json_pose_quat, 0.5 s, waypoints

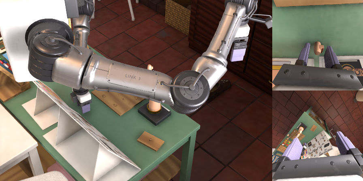R 590 -122 560, 0 0 -100, 0 -100 0, 94. L 83 216 24, 0 0 -100, 37 -93 0, 42. Camera 157 -1083 1350, 9 71 -69, 99 -14 -2
{"right": {"position": [0.590, -0.122, 0.560], "rotation": [0.000, 1.000, 0.000, 0.000], "gripper": 0.094}, "left": {"position": [0.083, 0.216, 0.024], "rotation": [0.001, 0.982, 0.189, -0.002], "gripper": 0.042}}

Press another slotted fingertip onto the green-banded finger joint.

{"left": {"gripper": 0.000}}
